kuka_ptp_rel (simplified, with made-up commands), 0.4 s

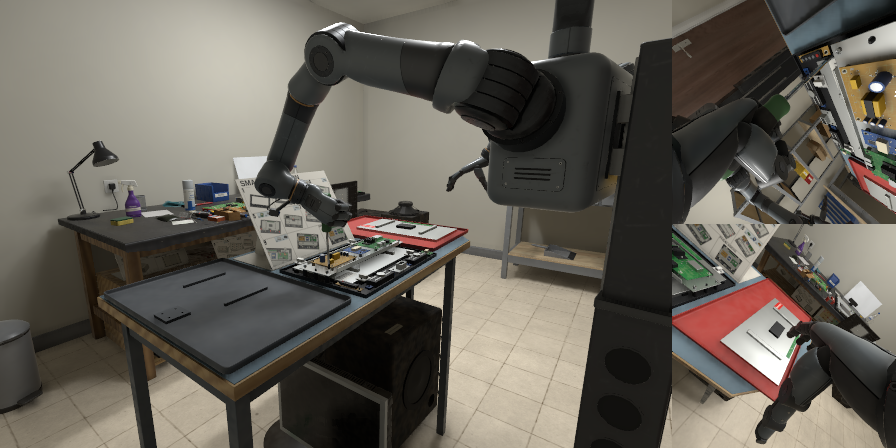R joints 82 120 -105 114 108 -29 -12, 469 -515 183, 0 0 -100, 98 21 0, 96, tips 17 -26 116, 31 121 114, 6 122 115, -20 122 111. L joints 107 42 -144 72 -159 -90 119, 498 119 181, -6 -97 -22, 90 -15 41, 0, tips 23 -36 94, 25 -44 67, 6 -42 67, -13 -36 59. Torso joints 727. Base. Camera -163 804 370, 70 -68 -22, -70 -72 -1

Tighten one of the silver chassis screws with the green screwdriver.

R: PTP_REL {A1 0.02, A2 -0.03, A3 -0.06, A4 -0.12, A5 0.22, A6 0.01, A7 -0.23}
L: PTP_REL {A1 3.12, A2 5.66, A3 -2.53, A4 7.82, A5 8.20, A6 12.08, A7 3.26}
L: SET_middle({middle_x 0.0, middle_y 5.1, middle_z -1.4})
L: SET_ring({ring_x 0.2, ring_y -5.3, ring_z 3.7})
